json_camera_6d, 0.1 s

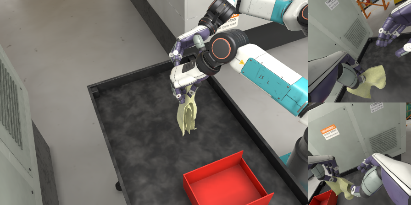R 104 -120 918, -5 98 -21, -99 -2 13, 50, tips 15 15 122, 21 80 123, 4 80 123, -13 80 120, -28 82 106. L 89 -27 851, 8 66 74, 97 11 -21, 1, tips 16 -35 123, 23 -51 120, 6 -51 124, -13 -49 120, -28 -50 106. Camera 1698, -8 -66 -74
{"right": {"position": [0.104, -0.120, 0.918], "rotation": [-0.122, -0.213, -0.969, -0.991, -0.023, 0.130], "gripper": 0.050, "thumb": [0.015, 0.015, 0.122], "index": [0.021, 0.080, 0.123], "middle": [0.004, 0.080, 0.123], "ring": [-0.013, 0.080, 0.120], "little": [-0.028, 0.082, 0.106]}, "left": {"position": [0.089, -0.027, 0.851], "rotation": [0.221, -0.739, 0.637, 0.972, 0.114, -0.205], "gripper": 0.001, "thumb": [0.016, -0.035, 0.123], "index": [0.023, -0.051, 0.120], "middle": [0.006, -0.051, 0.124], "ring": [-0.013, -0.049, 0.120], "little": [-0.028, -0.050, 0.106]}}

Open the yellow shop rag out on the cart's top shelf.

{"right": {"position": [0.104, -0.121, 0.919], "rotation": [-0.123, -0.213, -0.969, -0.991, -0.025, 0.131], "gripper": 0.050, "thumb": [0.015, 0.015, 0.122], "index": [0.021, 0.079, 0.123], "middle": [0.004, 0.079, 0.123], "ring": [-0.013, 0.080, 0.120], "little": [-0.028, 0.081, 0.107]}, "left": {"position": [0.089, -0.028, 0.851], "rotation": [0.223, -0.738, 0.637, 0.972, 0.115, -0.206], "gripper": 0.000, "thumb": [0.018, -0.060, 0.112], "index": [0.020, -0.040, 0.116], "middle": [0.005, -0.042, 0.120], "ring": [-0.013, -0.048, 0.120], "little": [-0.028, -0.050, 0.106]}}
